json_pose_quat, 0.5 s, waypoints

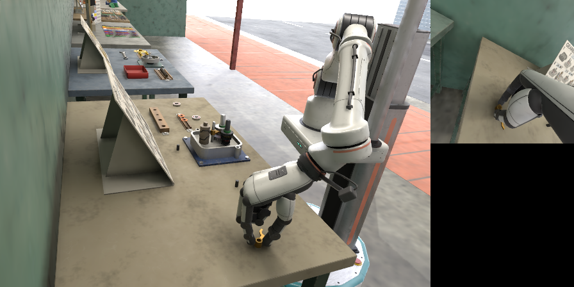R 489 594 22, 1 0 -100, 97 -23 1, 3, tips 21 48 177, 23 82 179, 9 62 106, -14 57 94, -30 55 85. Base. Camera 723 1122 534, -18 -87 -45, -98 16 9
{"arm": {"position": [0.489, 0.594, 0.022], "rotation": [0.001, 0.783, 0.622, 0.005], "gripper": 0.003, "thumb": [0.021, 0.048, 0.177], "index": [0.023, 0.082, 0.179], "middle": [0.009, 0.062, 0.106], "ring": [-0.014, 0.057, 0.094], "little": [-0.030, 0.055, 0.085]}, "base": [0.000, 0.000, 0.000]}

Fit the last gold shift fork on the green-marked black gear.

{"arm": {"position": [0.489, 0.593, 0.041], "rotation": [0.000, 0.783, 0.622, 0.003], "gripper": 0.000, "thumb": [0.023, 0.073, 0.168], "index": [0.027, 0.058, 0.168], "middle": [0.009, 0.061, 0.096], "ring": [-0.014, 0.057, 0.086], "little": [-0.029, 0.057, 0.078]}}
